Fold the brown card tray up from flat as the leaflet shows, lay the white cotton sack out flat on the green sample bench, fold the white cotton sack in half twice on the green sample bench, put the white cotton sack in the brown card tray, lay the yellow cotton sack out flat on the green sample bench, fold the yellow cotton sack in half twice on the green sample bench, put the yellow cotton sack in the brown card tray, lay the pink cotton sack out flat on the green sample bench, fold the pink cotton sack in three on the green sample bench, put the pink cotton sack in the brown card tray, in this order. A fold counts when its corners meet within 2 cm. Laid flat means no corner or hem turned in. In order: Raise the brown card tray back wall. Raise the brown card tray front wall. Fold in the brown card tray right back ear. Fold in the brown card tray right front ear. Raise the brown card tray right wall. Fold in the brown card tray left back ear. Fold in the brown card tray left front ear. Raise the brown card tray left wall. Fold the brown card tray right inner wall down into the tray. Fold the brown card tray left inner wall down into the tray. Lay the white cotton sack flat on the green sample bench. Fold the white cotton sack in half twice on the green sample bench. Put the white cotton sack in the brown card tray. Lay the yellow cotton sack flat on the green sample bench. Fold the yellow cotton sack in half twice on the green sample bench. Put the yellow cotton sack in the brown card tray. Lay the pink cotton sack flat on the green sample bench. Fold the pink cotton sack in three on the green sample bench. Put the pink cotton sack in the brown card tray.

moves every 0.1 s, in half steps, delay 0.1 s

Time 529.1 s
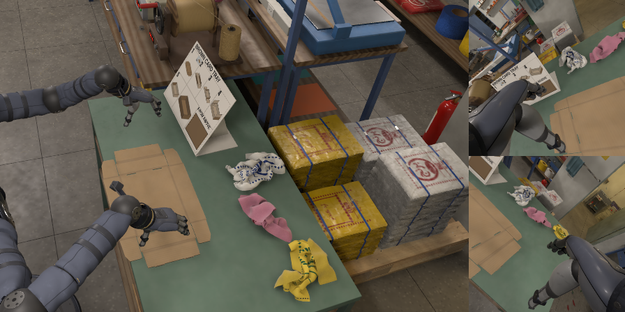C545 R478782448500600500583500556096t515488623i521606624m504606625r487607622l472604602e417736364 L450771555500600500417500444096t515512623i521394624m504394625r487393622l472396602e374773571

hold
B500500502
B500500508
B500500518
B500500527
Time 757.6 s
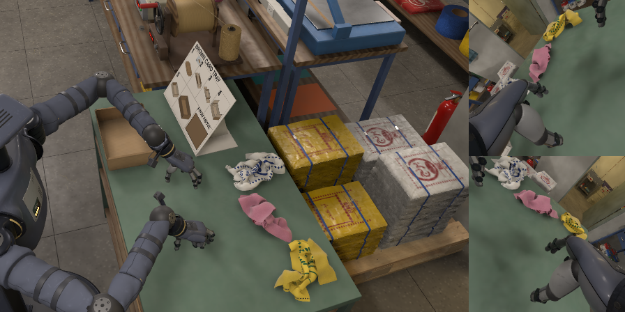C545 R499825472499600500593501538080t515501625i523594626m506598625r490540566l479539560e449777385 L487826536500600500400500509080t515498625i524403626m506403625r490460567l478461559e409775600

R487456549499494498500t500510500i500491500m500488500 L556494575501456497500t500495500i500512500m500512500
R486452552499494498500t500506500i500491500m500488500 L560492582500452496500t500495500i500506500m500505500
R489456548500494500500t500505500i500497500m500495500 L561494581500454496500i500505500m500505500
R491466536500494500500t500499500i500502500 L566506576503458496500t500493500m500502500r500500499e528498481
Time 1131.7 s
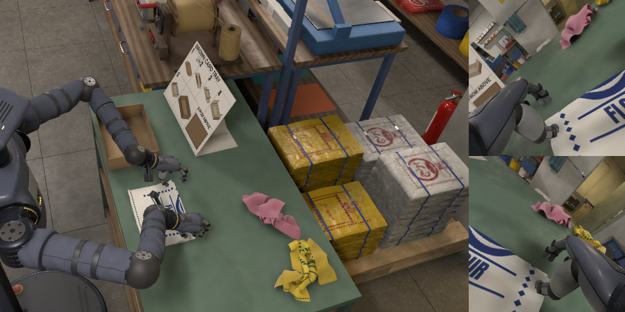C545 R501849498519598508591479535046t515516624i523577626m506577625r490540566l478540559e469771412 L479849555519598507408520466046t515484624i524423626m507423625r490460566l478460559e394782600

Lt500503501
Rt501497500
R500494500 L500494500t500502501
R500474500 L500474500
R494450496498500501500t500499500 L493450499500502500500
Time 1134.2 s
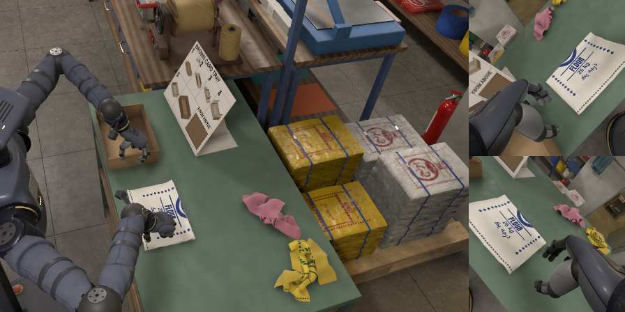C545 R472821473494600503575503566045t516517625i523577626m506577625r490540566l478539560e450757376 L440818552480598493403480490046t515484625i524423626m507423625r490460566l478460559e369762612

R511534477532478466500
R511534478532478466500
R509530482529480469500
R503524487521486480500
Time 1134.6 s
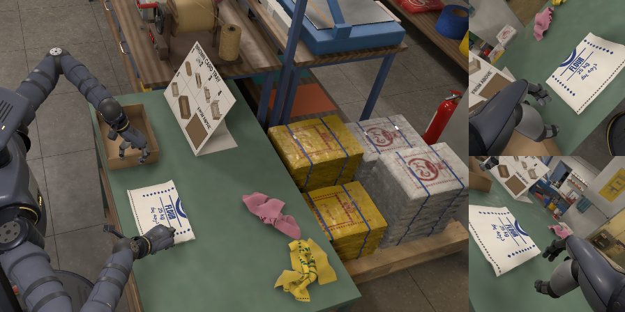C545 R475828469518595527559468574045t516517625i523577626m506577625r490540566l478539560e436771361 L440818552480598493403480490046t515484625i524423626m507423625r490460566l478460559e369762612

R500518491514492488500
R502514495513494491500
R500516496513494491500
R500516496513494491500
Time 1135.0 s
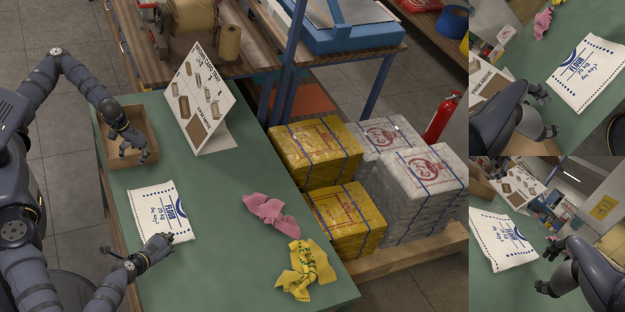C545 R476832467526588541548452573045t516517625i523577626m506577625r490540566l478539560e430775357 L440818552480598493403480490046t515484625i524423626m507423625r490460566l478460559e369762612

R499516494512494492500
R499516494512494492500
R498516496512494494500
R496516497512494494500
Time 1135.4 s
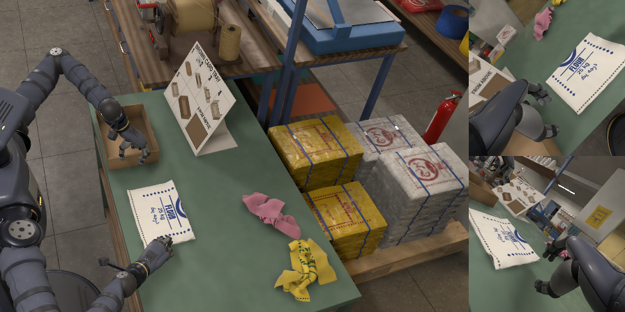C545 R476836466529582549542443571045t516517625i523577626m506577625r490540566l478539560e428778356 L440818552480598493403480490046t515484625i524423626m507423625r490460566l478460559e369762612

R498516496512496494500
R496516497512494494500
R496516497512494494500
R496518497512494494500
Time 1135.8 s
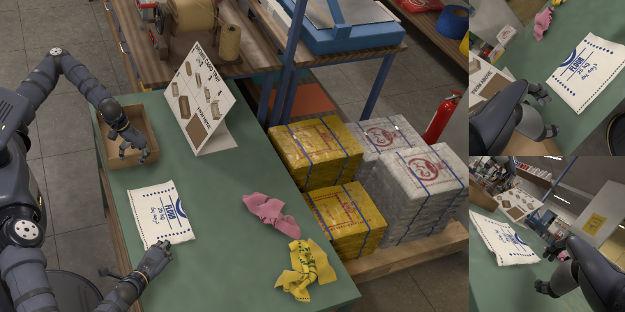C545 R475839466531576558536435567045t516517625i523577626m506577625r490540566l478539560e428781356 L440818552480598493403480490046t515484625i524423626m507423625r490460566l478460559e369762612

R495520496514492493500
R495522496518492491500e517512511
R496518497514494493500e522502513
hold
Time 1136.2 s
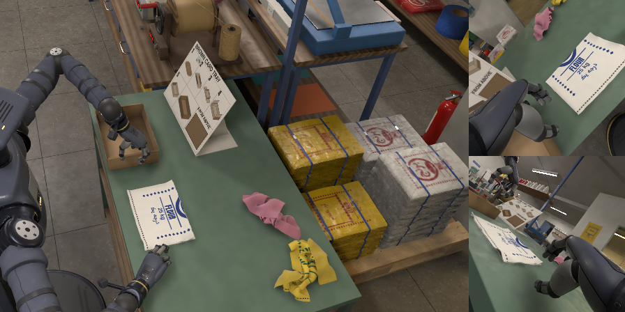C545 R474844465531567567529426560045t516517625i523577626m506577625r490540566l478539560e430783358 L440818552480598493403480490046t515484625i524423626m507423625r490460566l478460559e369762612

R500502500
hold
hold
R496494506496496500500t499491500i500509500m500508501e508486503 L511502495501508497500t500508500i500492500m500492501
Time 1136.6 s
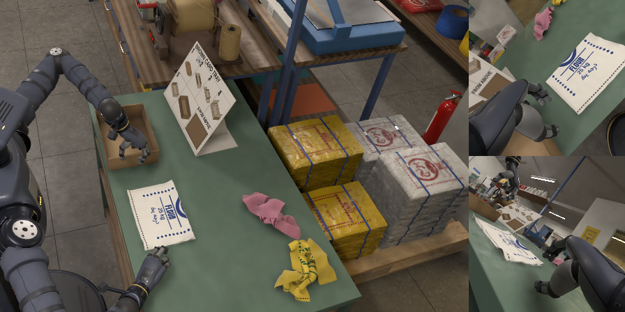C545 R474844465532564570527424559045t516517625i523577626m506577625r490540566l478539560e432783359 L440818552480598493403480490046t515484625i524423626m507423625r490460566l478460559e369762612

R496488513489490501500t499487500i500512500m500512501e518472509 L522506491501516497500t500512500i500488500m500487501
R497484520487488502500e527460513 L528506488500520496500m500489500
R494486519487490505500e531454518 L529508487500522496500
R493484517486490503500e527454518 L529508487500524496500e513502498
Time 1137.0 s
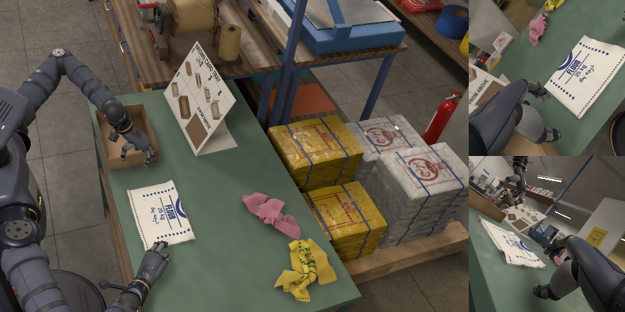C545 R473843467528568568524427563064t515508625i523586626m506586626r490540566l478539560e436778361 L443819550481598495402481498064t515492625i524414626m507414626r490460566l478460559e372762611

R494488514487492502500e518466513 L529506487500524496500
R496492509 L529506485500522496500
R499496503498498501500 L520502490500514496500
hold
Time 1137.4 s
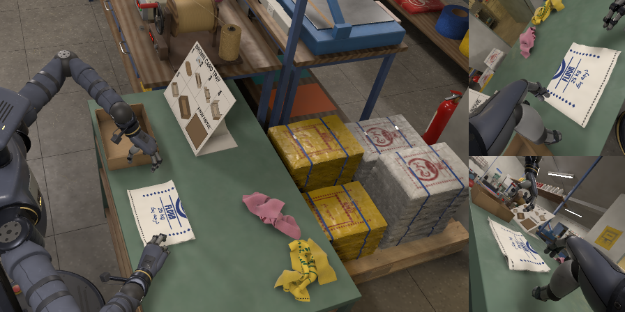C545 R472840471522574563521433571070t515504625i523589626m506589626r490540566l478539560e440771364 L451820547484599498403485517070t515496625i524411626m507411625r490460566l478460559e377763609

R500500500
L498500501
hold
hold
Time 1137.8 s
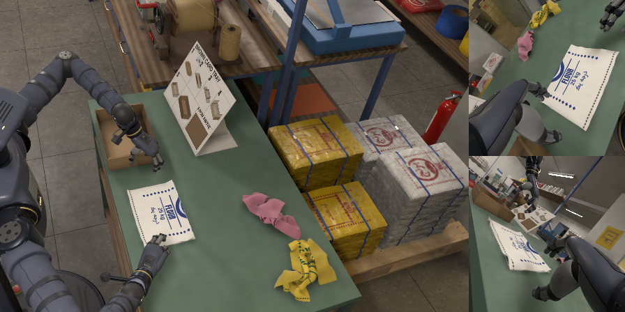C545 R472840471522575563521434572070t515504625i523589626m506589626r490540566l478539560e440771364 L451821547485599498403486519070t515496625i524411626m507411625r490460566l478460559e377763609

R503492501493506504500
R505486502488512506500e475510481 Le500498500
R505484502487514509500e475512481
R503486501488512508500e482506487
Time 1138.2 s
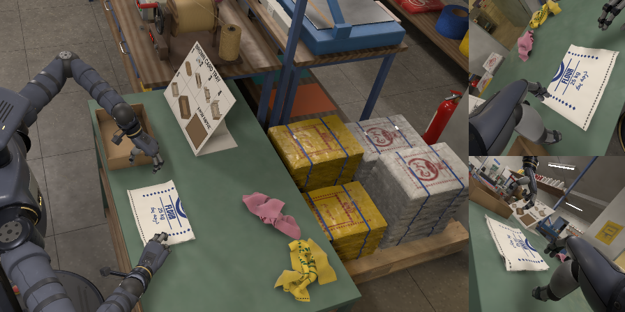C545 R473839471523579557528439574070t515504625i523589626m506589626r490540566l478539560e437772362 L451821547485599498403485519070t515496625i524411626m507411625r490460566l478460559e377763609

R503484501490510507500e491500491
R504486503490510507500e500488500 Le500500500
R502486504490510507500e511474508 Le500504500
R504486503488510508500e513468512
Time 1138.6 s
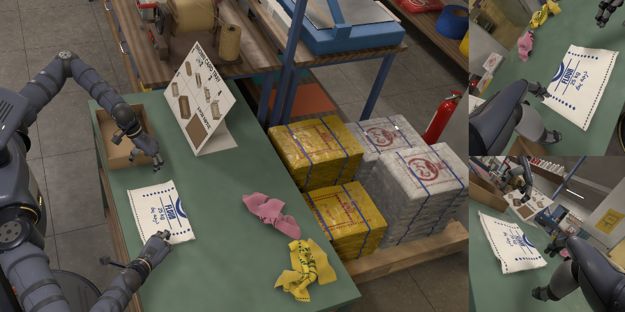C545 R473836471522584549537446576070t515504625i523589626m506589626r490540566l478539560e435772361 L451821547485599498403485519070t515496625i524411626m507411625r490460566l478460559e377763609

R505486502487512509500e511476512
R505486502487514509500e510480511
R504486500487512509500e510476511
R505484502485512510500e513472512
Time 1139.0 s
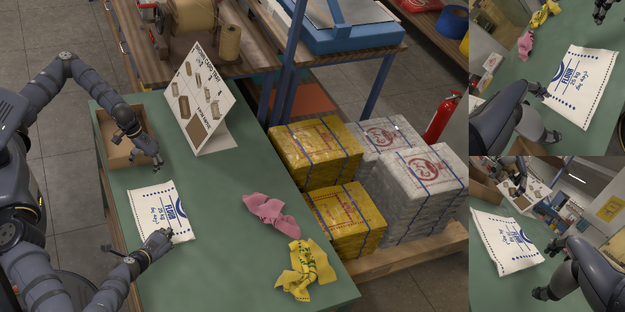C545 R474833471520590539547456576070t515504625i523589626m506589626r490540566l478539560e438766362 L451821547485599498403485519070t515496625i524411626m507411625r490460566l478460559e377763609

R507478505480518513500e523462527
R510472506473526518500e533440542
R512468505470528520500e534428550
R511468503471528522500e531434556
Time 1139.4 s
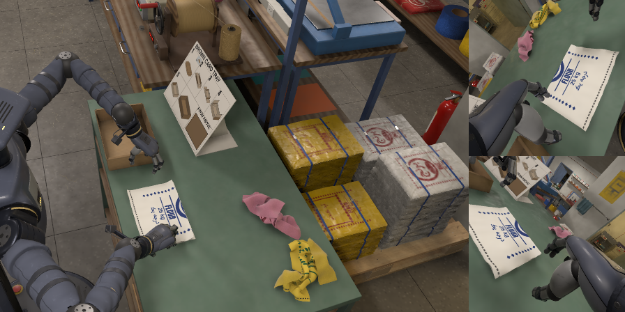C545 R476828471514597521563475574070t515504625i523589626m506589626r490540566l478539560e442757368 L451821547485599498403486519070t515496625i524411626m507411625r490460566l478460559e377763609

R508474503475524517500e524456544
R506480504481518512500e519474533
R501490502490508507500e510488520
R500496500497502504500
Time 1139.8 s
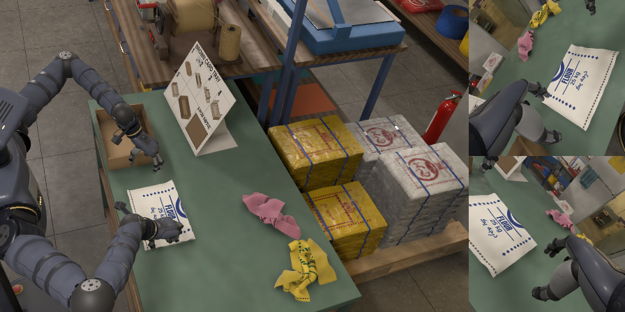C545 R477823471505600503575494566070t515504625i523589626m506589626r490540566l478539560e448747377 L451821547485599498403485519070t515496625i524411626m507411625r490460566l478460559e377763609

hold
hold
R494502514500490500500e507508505 L511504495500510500500
R484506531498478501500e517514516 L524508486499522498500
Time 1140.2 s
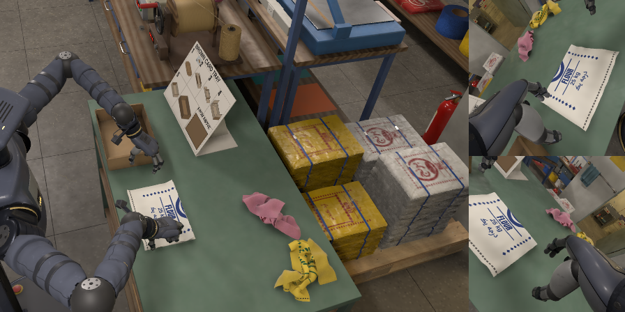C545 R477823471504600503575495566070t515504625i523589626m506589626r490540566l478539560e448746378 L451821547485599499403486520070t515496625i524411626m507411625r490460566l478460559e377763609

R474510547496464502500e525516523 L537512476500532496500
R469510558496454502500e531516534 L549514473501540493500
R466510565496450502500e534518541 L553516471501544493500
R464510566497448504500e534518545 L552516469499546494500
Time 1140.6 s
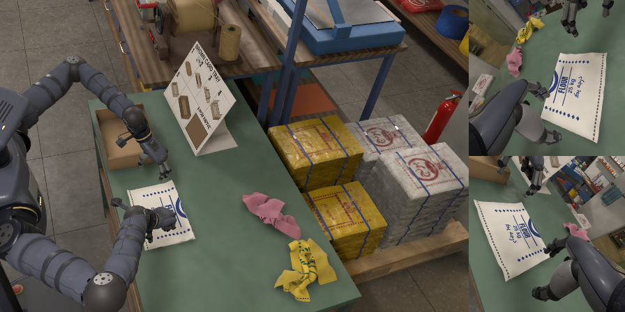C545 R471824482502600501553498585070t515504625i523589626m506589626r490540566l478539560e453749383 L461823542488599503411489545070t515496625i524411626m507411625r490460566l478460559e384765606

R464512566499448503500 L551518467498546492500
R464518566498450501500 L549522468500546491500
R462530566499450498500 L543532469499544489500
R461540565501448497500 L539542467499544489500
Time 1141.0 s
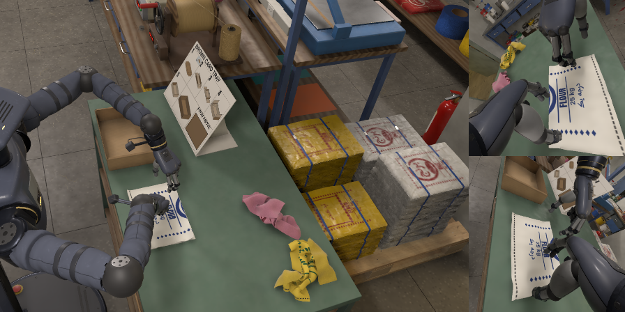C545 R463828496501600499517501599070t515504625i523589626m506589626r490540566l478539560e461751396 L472828535495600505431493572070t515496625i524411626m507411625r490460566l478460559e395770600

R461548565500448496500 L536548466499546489500
R462550562502452495500 L536550466498544487500
R466550553503458496500e519536569 L530550471499538489500
R473546540501468497500 L522548477500530491500
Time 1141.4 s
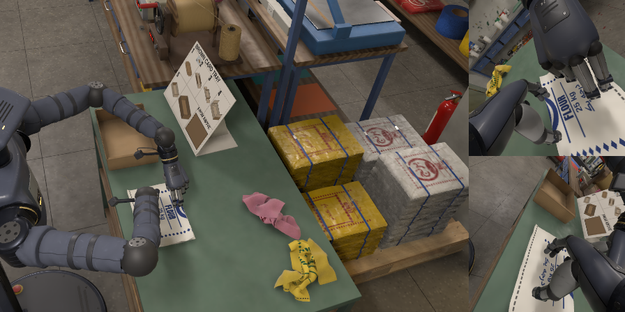C545 R455839510504600500480500598070t515504625i523589626m506589626r490540566l478539560e467757413 L480839527504600504458498591070t515496625i524411626m507411625r490460566l478460559e404781592

R485544523501482497500 L512542487499516494500
R495540507 L503540496e506520490
R499532498 L500532500e501508497
R499524498 L499524498500500500500e499506498
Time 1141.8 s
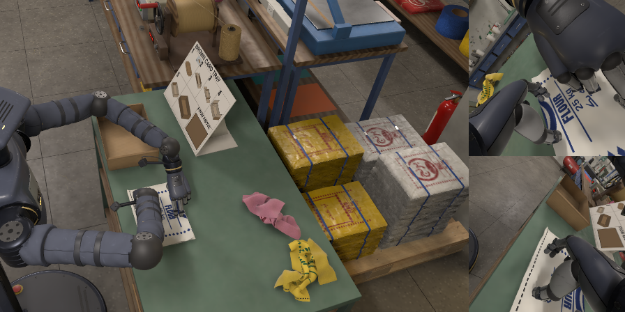C545 R453848515505600501468501595070t515504625i523589626m506589626r490540566l478539560e469764421 L482848525508600503468500595070t515496625i524411626m507411625r490460566l478460559e407788587

R500512500500500500500 Le499508498
L498504501
hold
hold
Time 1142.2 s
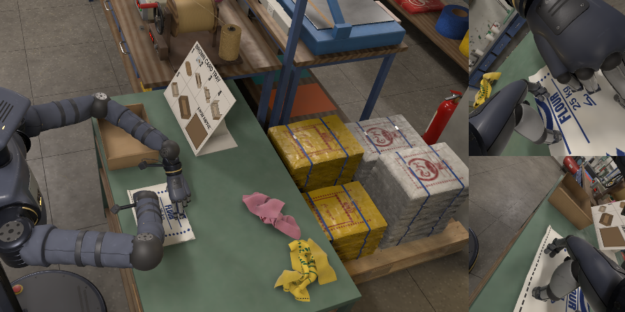C545 R453850515505600501468501595070t515504625i523589626m506589626r490540566l478539560e470765422 L482850525508600503468500595070t515496625i524411626m507411625r490460566l478460559e407789587

hold
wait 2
R500504500 L500502500
R500508500
R500510500 L502504499t500501500m500501500
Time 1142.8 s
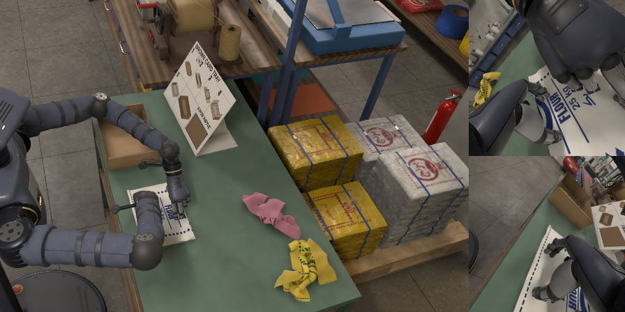C545 R453851515505600501468500595070t515504625i523589626m506589626r490540566l478539560e470766422 L482850525508600503468500595070t515496625i524411626m507411625r490460566l478460559e407789587

R502512499 Lt500494500i499503500m500504500r500500499
Rt501501500i501501500m500501499 L500504500t501487500i499506500m499507499r500500497l501500498
Lt501483499i499508500m499508499
Ri501502500 Lt500490499i500507500m500506499r500500497l501500497
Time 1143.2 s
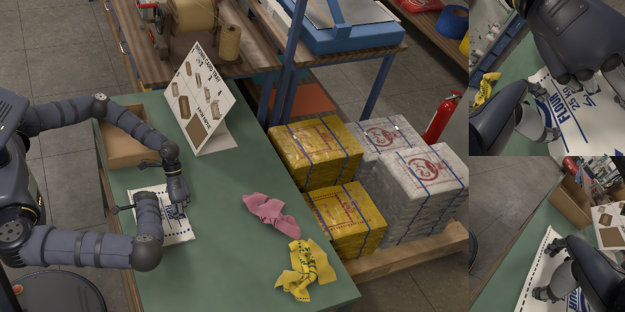C545 R453851515505600502468500595071t515503624i524588625m506589625r490540566l478539560e470766422 L482850524508600503468500595058t515488625i523414626m506416625r490460564l479460558e407789587

Lt500495499i500507500m500506500r500500497
Rt501502500 Li500507500l500500498
Rt500505500i500495500m500495500 Lt500496499i500507499m500506500r500500497l500500498
L502506504t500494499i500508499m500506500l500499498
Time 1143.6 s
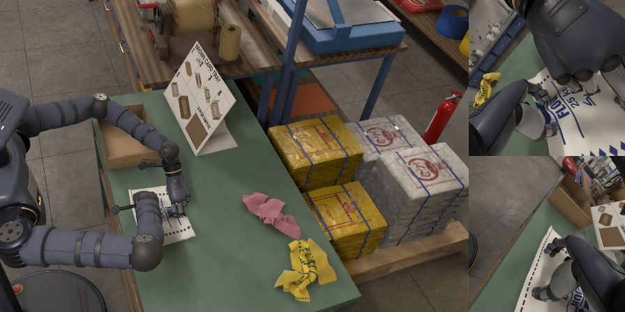C545 R453851515505600502468500595071t515504624i524589625m506590625r490540566l478539560e470766422 L482850524508600502468500595043t516480624i523421626m506423624r490460561l479460555e407789587

R499508498t500505500m500495500 Lt500493499i500507499m500506499r500499497l500499498
Rt500505500i500494500m500495500 L501506502t500494500i500506500m500505500l500499498
R501510497t501505500i500494500m500495500 Lt500495500i500505500m500504500r500499498l500499498
Rt501505500i500494500m500495500 L501506502t500495500i500505500m500504500r500499498l500499498
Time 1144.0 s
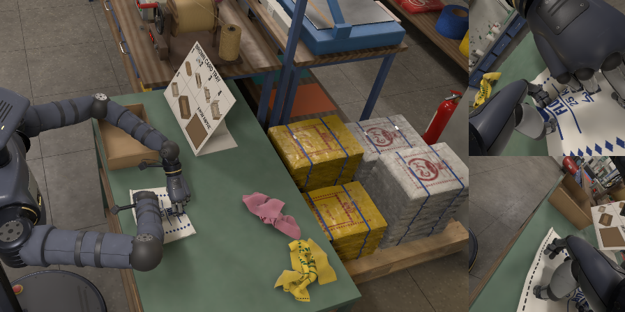C545 R453851515505600502468500595061t514508624i524585625m506583625r490540566l478539560e470766422 L482851525508600502468500595029t516473623i523429625m506430624r490459558l478459553e407790587

Rt501505500i500494500m500496500 Lt500495499i500505500m500504500
Rt501506500i500494500m500496500 Lt500495499i500505500m500504500r499499499
Rm500496500 Lt500496499i500505500m500504500r499498499
Rt501505500i500495500m500496500 L501508502t500496500
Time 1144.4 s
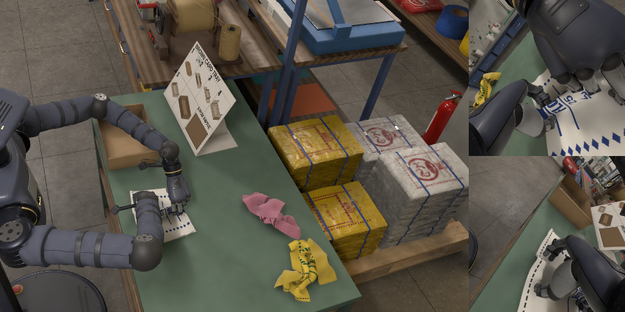C545 R453851515505600502468500595052t514512624i524580625m506577625r490540566l478539560e470766422 L482851525508600502468500595018t516468622i523434624m506435624r490458556l478458551e407790587

Rt501505500m500496500 Li500503500m500503500
Rt501505500i500496500m500496500 Lt500497500i500503500m500503500
Rt501505500i500496500m500496500 Lt500496499i500503499m500503499
Rt501505500m500496500 Lt500496499i500503500m500503499
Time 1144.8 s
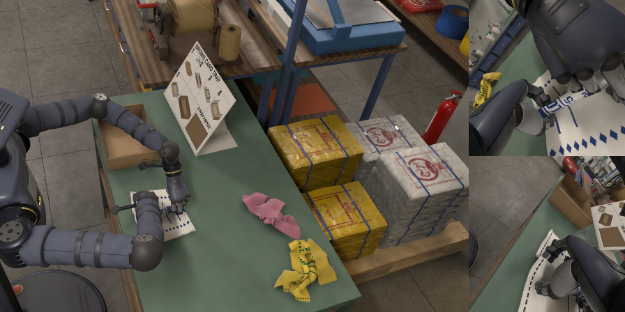C545 R453851515505600502468500595044t514515624i524577625m506572625r490540566l478539560e470766422 L482851524508600502468500595011t516464623i523438624m506439624r490457556l478458551e407790587

Ri500496500m500496500
Rt501504500m500496500 Lm500502500
Rt501504500i500497500m500496500 Lt500498500i500501500m500502500
Rt501504500i500497500m500496500 Li500501500
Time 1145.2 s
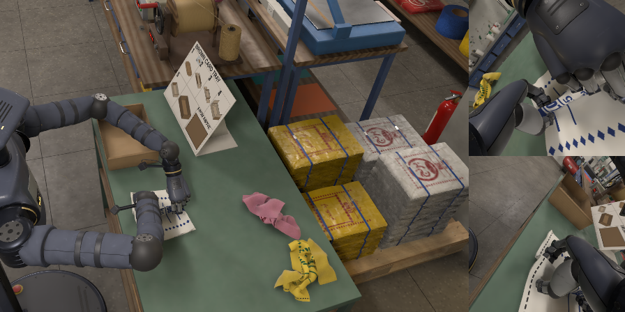C545 R453851515505600502468500595037t514519624i523573625m506568625r490540566l478539560e470766422 L482851524508600502468500595006t516462622i523441624m506441623r490457556l478458551e407790587

Rt501504500m500496500 Lt500497500i500502500m500502500
Rt501504500i500497500m500496500 Lm500502500
Rt501504500i500498501m500496500 Lt500497499i500502500
Rt501504500i500498501m500495500 Lt500496499i500502500m500503499
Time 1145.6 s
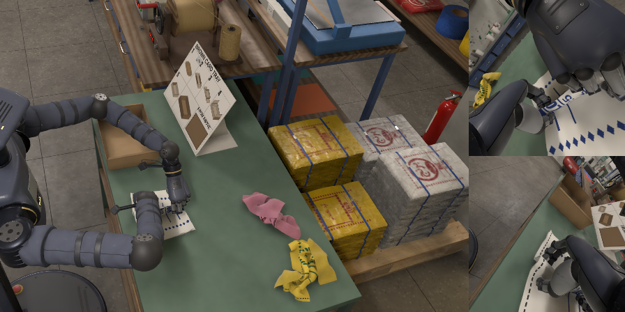C545 R453851515505600502468500595030t514521624i523570625m506563625r490540566l478539560e470766422 L482851524508600502468500595004t516461623i523442624m506442624r490457556l478458551e407790587

Rt501504500i500497500m500495500
R501510497t501504500i500496500m500495500 Li500502500
Rt500504500m500495500
Rt500504500i501497500m500495500 Lt500495499i499502500
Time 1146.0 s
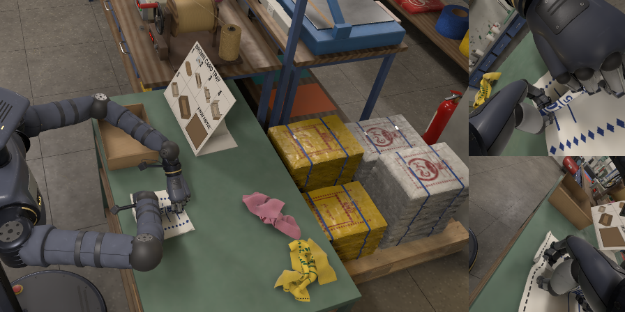C545 R453851515505600502468500595022t515525624i523567625m506558625r490540566l478539560e470766422 L482851524508600502468500595003t516461623i523443624m506443624r490457556l478458551e407790587

R502508499t501504501i501497501m500495500 Lm500503500
Rt501505500i500497500m500494499 Lm500503499
Rt501506500i500496500m500494499 Lt501494498i500503499m500504499
Rt500508499i500495500m500493499
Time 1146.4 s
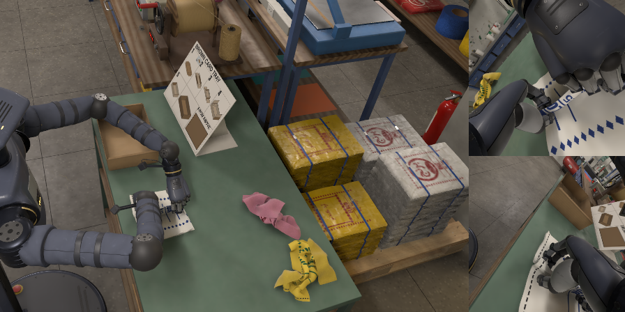C545 R453850515505600502468500595016t515527625i524563625m506553626r490540566l478539560e470766422 L482851524508600502468500595003t515461623i523444624m506444624r490457556l478458551e407790587

Rt500503499m500496499
Ri500495500m500499499 Lt500493498
Ri500494499 Lt501487495i499507498m499507497r500500501
Ri500494500m500499499 Lt502482493i498509497m499509496
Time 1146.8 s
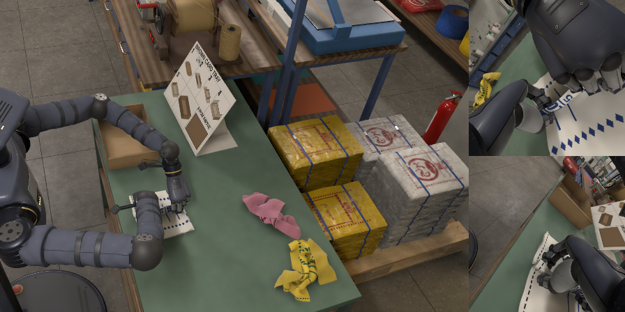C545 R453850515505600502468500595014t514526625i524558626m506553626r490540566l478539560e470766422 L482851524508600502468500595002t516461623i523444624m506444624r490457556l478458551e407790587

R501504497i500495500 L501502502
R501498497i499494500 L502494504r500500499
R502476499i499493499 L502474504i499509497
R500448500i499493499 L500446500t502482493m500509496
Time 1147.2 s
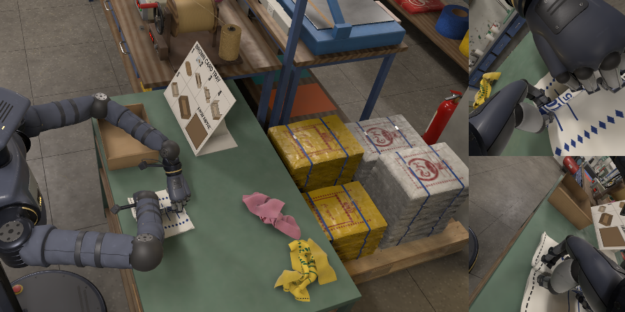C545 R453850515505600501468500595011t514527625i524553626m507553626r490540566l478539560e470766422 L482850525507600503468500595000t516460623i523444625m506445624r490457556l478458551e407789587

R497440499t501507499i499497499m500496498 L499438498
R497450499t502515497i498495498m499492496r500500498l501501498 L499450498i498510497
R500472500t503522493i498493496m499488494r500500497e496478497 L500472500m499510495
R501490502t503524492i498491496m499489494l501501497e498488501 L501490502t501481492i498511496
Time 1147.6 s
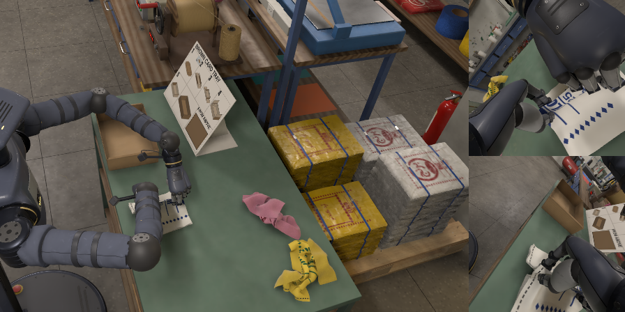C545 R453838515505600501468500595003t515531624i522547625m506549625r490540565l479539559e469761419 L482838525508600503468500595000t516460623i524444625m507445624r490457556l478458551e407784588

Rt503524492m498490495r500500497
Rt502525491i497491496m497489495r500500497l500500498
Rr500500497l500500498
Rt503526491r500500497l500500498
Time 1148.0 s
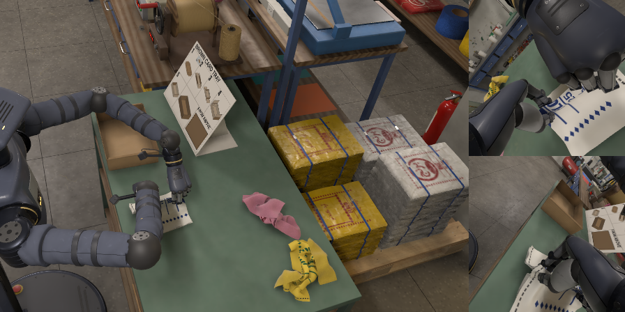C545 R453838515505600501468501595001t515531624i524546624m504547625r490540561l479540556e469759419 L482838525508600503468500595000t516460623i524445625m507446624r490457556l478458551e407784588

Rl500501498
Rm500489494r500501497l500501498
R500506500l500501498 L500506500
R499514498l500501498 L500514500
R499524498i496491496m499488493r499501498 L500524500e503506496
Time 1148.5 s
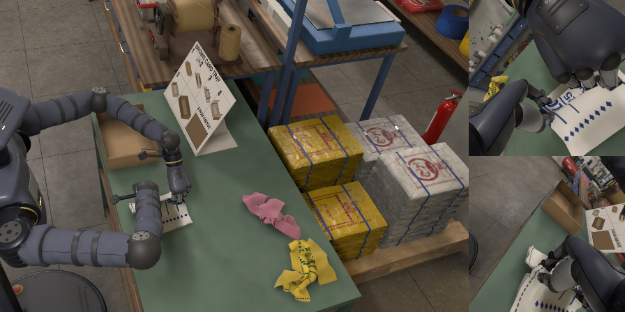C545 R453838515505600501468500595001t515531624i524546624m506547625r490541558l478541553e469760419 L482838525508600503468500595000t516460623i524445625m507446624r490457556l478458551e407784588

R500532500t502527491 L500532500e501506497
R500538500r499501499l500500499 L500536500e498518496
R500538500r500501499 L500538500501500497500e498522496
R500532500 L500530500e497514499
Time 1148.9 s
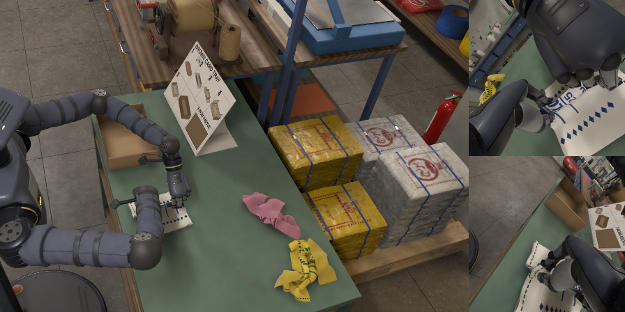C545 R453845515505600501468501595001t515531625i525546624m506547626r490542556l478542551e469763421 L482845525507600503468500595000t516460623i524445625m507446624r490457556l478458551e407786588

R500524500502498499500r500501500 L500524500
R499514498 L500514500
R499506498500500500500
hold
